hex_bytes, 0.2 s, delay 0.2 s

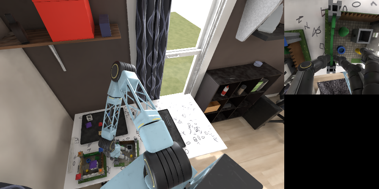R -207 1092 363, 7 100 3, 100 -7 7, 1, tips 0 -14 175, 30 95 176, 0 11 178, -30 95 176. Base. Camera 1168, 0 72 69, 100 0 0

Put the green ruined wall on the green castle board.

8037F9834800800800FFF800800800800800800800800800800800800800800800
